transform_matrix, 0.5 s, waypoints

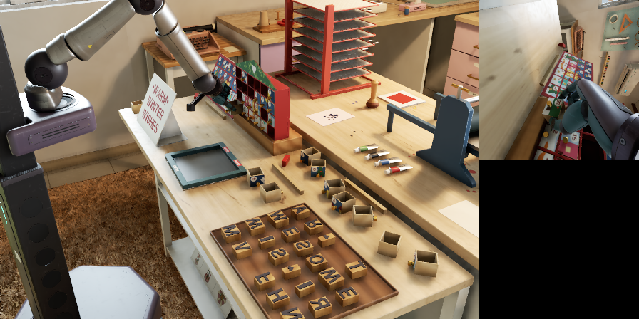R 664 -82 84, 66 -20 -72, 30 95 1, 25, tips 15 19 124, 15 73 125, 6 45 63, -10 43 56, -22 42 51. Base. Camera -401 -1379 788, 57 67 -49, 75 -66 -3
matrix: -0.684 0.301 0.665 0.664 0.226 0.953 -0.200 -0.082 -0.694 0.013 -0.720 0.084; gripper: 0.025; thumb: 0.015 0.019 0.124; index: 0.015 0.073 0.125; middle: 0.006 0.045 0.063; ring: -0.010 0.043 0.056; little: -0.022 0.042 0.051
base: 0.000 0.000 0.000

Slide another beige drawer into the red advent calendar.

matrix: -0.684 0.301 0.665 0.682 0.225 0.953 -0.200 -0.088 -0.694 0.013 -0.720 0.084; gripper: 0.010; thumb: 0.015 0.031 0.122; index: 0.016 0.062 0.124; middle: 0.006 0.044 0.063; ring: -0.011 0.042 0.056; little: -0.021 0.042 0.051
